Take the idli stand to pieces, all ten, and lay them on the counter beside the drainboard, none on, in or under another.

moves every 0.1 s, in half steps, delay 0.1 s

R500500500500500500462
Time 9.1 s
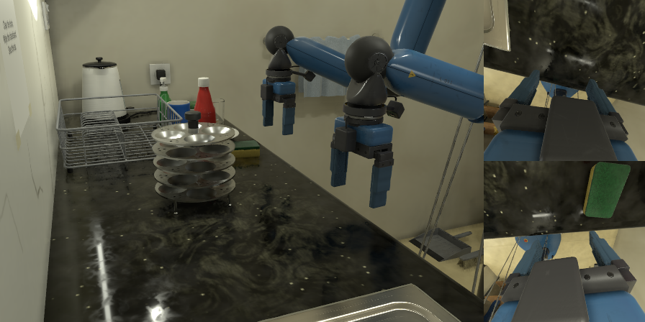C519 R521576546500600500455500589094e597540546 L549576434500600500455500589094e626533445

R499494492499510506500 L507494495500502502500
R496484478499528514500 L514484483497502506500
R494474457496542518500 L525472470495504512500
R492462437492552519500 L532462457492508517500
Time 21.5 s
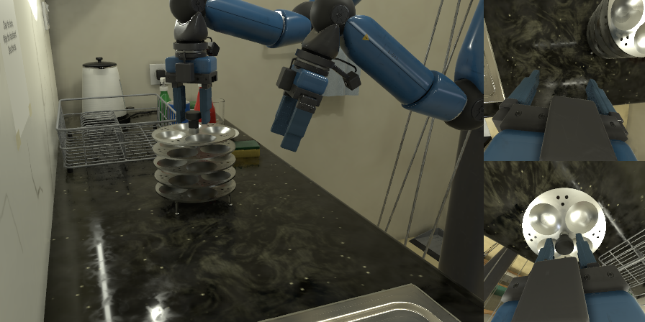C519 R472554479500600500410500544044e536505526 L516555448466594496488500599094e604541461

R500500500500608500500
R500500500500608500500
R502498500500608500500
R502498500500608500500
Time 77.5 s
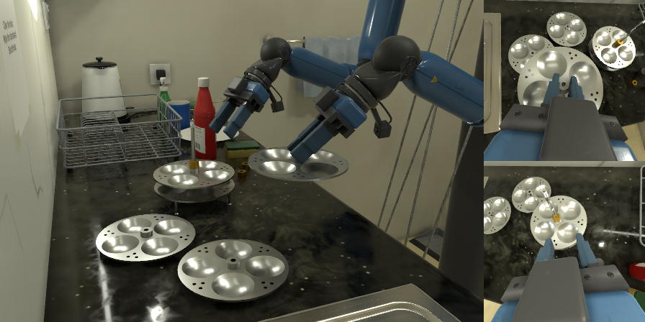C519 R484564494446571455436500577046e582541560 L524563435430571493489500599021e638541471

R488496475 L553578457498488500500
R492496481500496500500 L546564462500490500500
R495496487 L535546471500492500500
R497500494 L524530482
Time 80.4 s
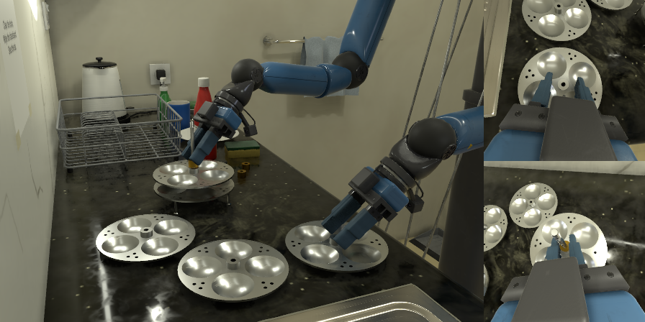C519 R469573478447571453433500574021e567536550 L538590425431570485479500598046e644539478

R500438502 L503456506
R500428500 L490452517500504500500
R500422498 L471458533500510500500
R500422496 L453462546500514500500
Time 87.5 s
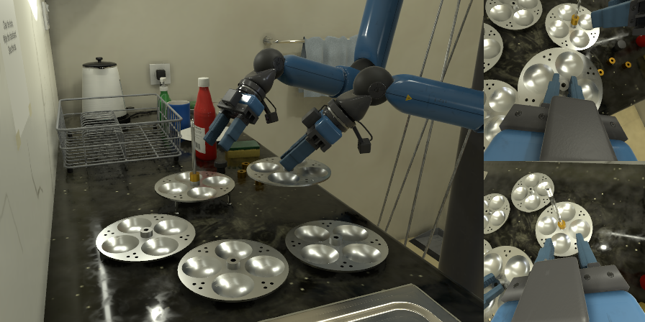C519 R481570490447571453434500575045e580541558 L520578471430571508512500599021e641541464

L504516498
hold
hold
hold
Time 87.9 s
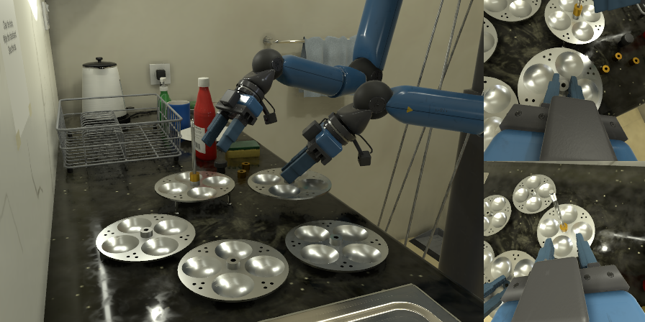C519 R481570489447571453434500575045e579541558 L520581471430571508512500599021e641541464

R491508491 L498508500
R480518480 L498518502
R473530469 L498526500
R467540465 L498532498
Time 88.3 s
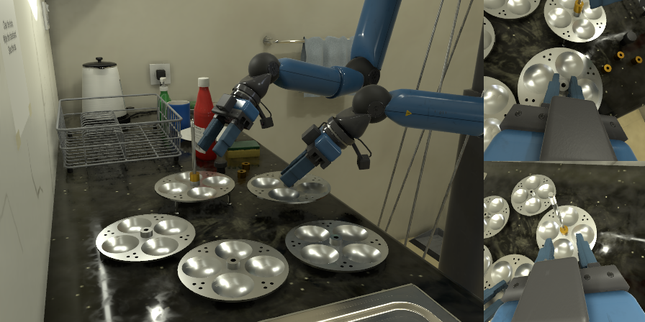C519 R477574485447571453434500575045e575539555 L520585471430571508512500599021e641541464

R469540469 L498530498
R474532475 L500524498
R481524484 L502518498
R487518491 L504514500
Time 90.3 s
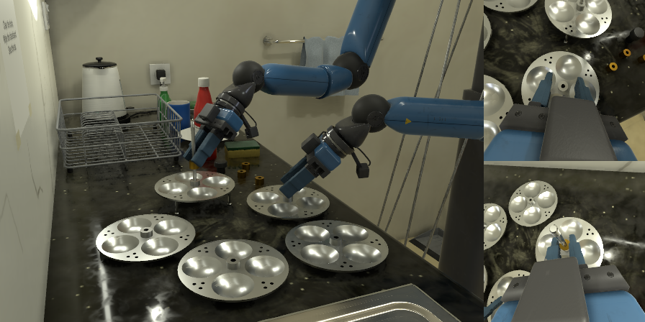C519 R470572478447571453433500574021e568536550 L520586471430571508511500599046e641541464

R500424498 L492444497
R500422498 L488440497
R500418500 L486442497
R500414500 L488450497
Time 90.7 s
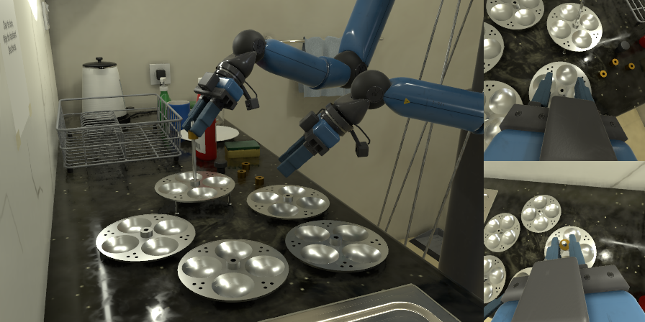C519 R470554478447571452433500574021e565535548 L518573470430571508511500599046e638542464

R502420504500502500500 L492460495
R522440522500504500500 L494472495
R546464543500508500500 L496480496
R562486560500510500500 L498490498
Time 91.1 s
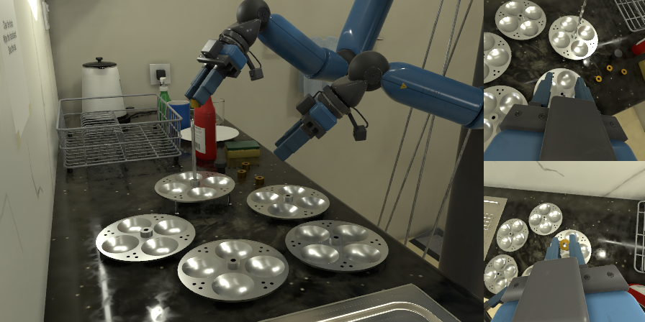C519 R475541483446571454436500576021e567536549 L516566469430571508511500599046e635542464

R571502569500512500500
R575516574500514500500
R573526570500514500500
R572544563502514500500
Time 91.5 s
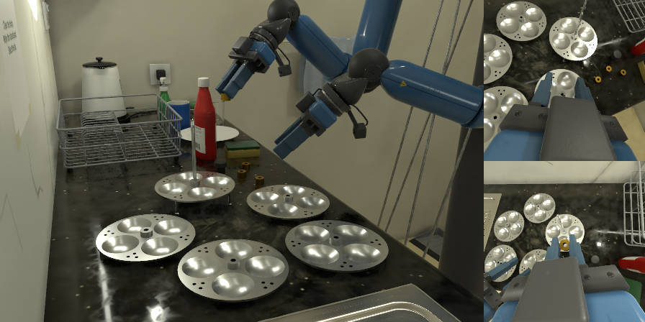C519 R491543499442570460443500582021e583542560 L516566469430571508511500599046e635542464

R569562557502512500500
R557578550500510500500
R544588541500510500500
R531594531500510500500
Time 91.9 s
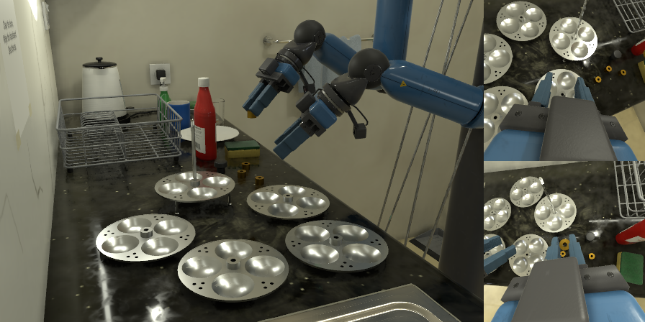C519 R504560510438571465451500587021e603542573 L516566469430571508511500599046e635542464

R522594522500508500500
R520586520500508500500
R520574520500506500500
R517554516500504500500
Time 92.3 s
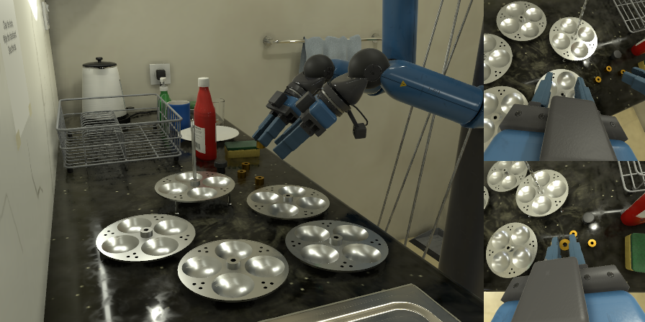C519 R508579514436571469456500590021e611541579 L516566469430571508511500599046e635542464

R511536513500504500500
R505518507
R502506502
hold
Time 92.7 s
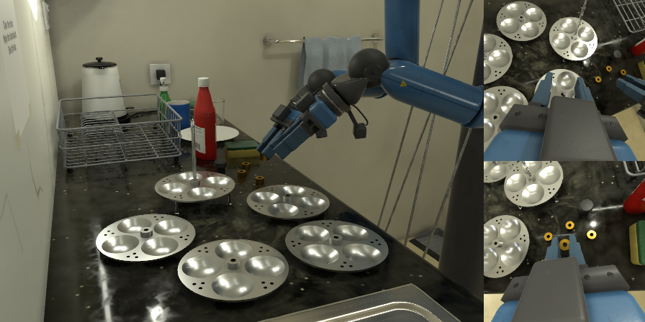C519 R510584516436571470457500590021e612541580 L516566469430571508511500599046e635542464

hold
R500512500
R500528500
R502536502
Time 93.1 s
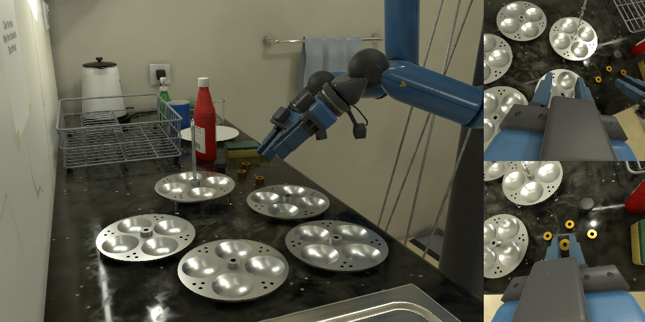C519 R510587516436571470457500590021e612541580 L516566469430571508511500599046e635542464

R502538502
R502532502
R502522502
R502512500
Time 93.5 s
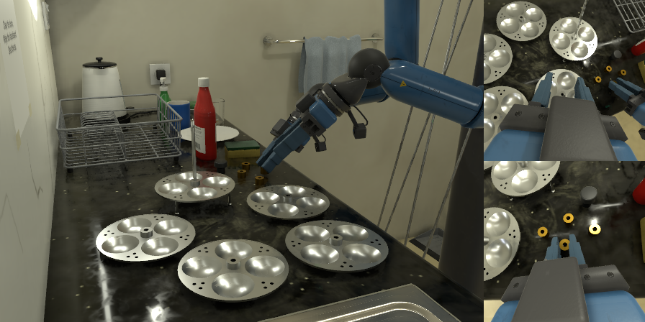C519 R510594517436571470457500590021e612541580 L516566469430571508511500599046e635542464

hold
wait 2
R500498500500500500525
hold
hold
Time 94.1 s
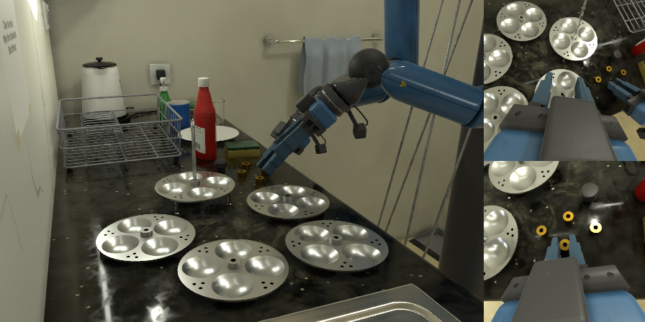C519 R510594516436571470457500590021e612541580 L516566469430571508511500599046e635542464

hold
hold
hold
R500494500
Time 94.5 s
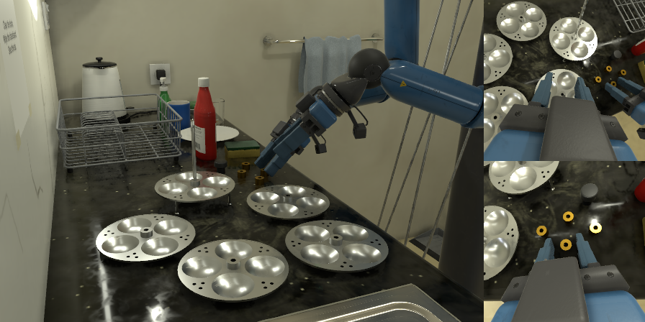C519 R510594516436571470457500590046e612541580 L516566469430571508511500599046e635542464

R500480500
R500464500
R500448498
R494432497
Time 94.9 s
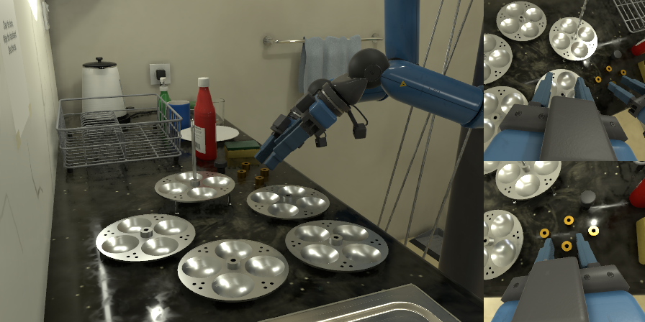C519 R510587516436571470457500590046e613541580 L516566469430571508511500599046e635542464

R486422497
R484424494
R485436492
R484450494
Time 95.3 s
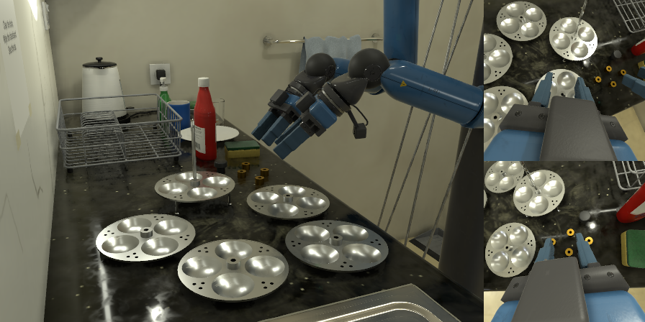C519 R507571515436571470457500590046e610541578 L516566469430571508511500599046e635542464

R486464495
R490478495
hold
hold
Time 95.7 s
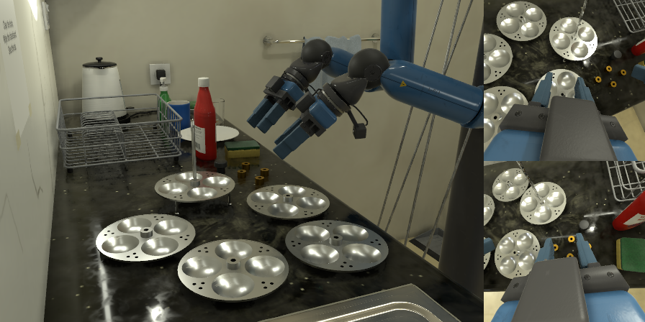C519 R505566514436571470457500590046e607542576 L516566469430571508511500599046e635542464

hold
hold
hold
hold
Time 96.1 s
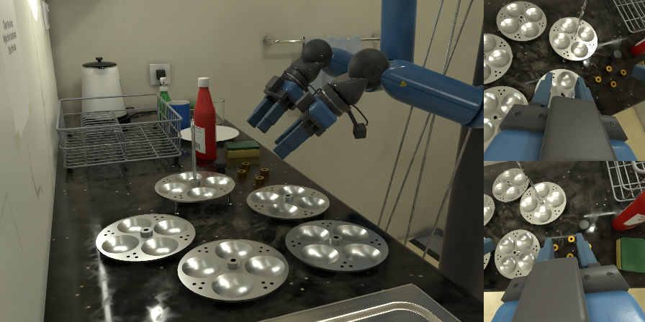C519 R505566514436571470457500590046e607542576 L516566469430571508511500599046e635542464

hold
hold
hold
hold
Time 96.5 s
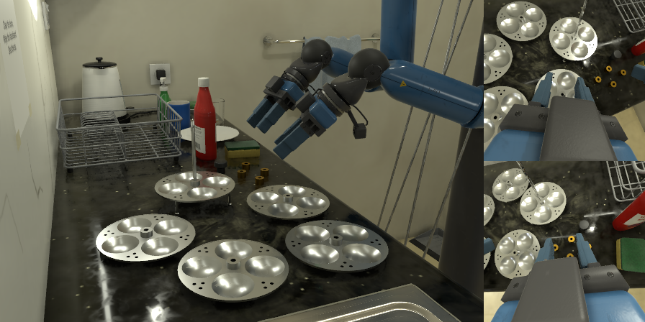C519 R505566514436571470457500590046e607542576 L516566469430571508511500599046e635542464

done
